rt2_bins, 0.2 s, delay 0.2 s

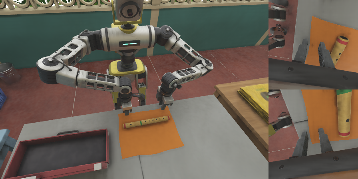R 367 -65 41, 2 0 -100, 100 2 2, 25. L 367 150 40, 3 0 -100, 100 2 3, 26. Base. Camera 735 -98 646, -65 13 -75, 18 98 2

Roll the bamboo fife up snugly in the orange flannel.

0 128 128 121 128 128 128 196 127 129 122 128 128 128 195 128 128 128
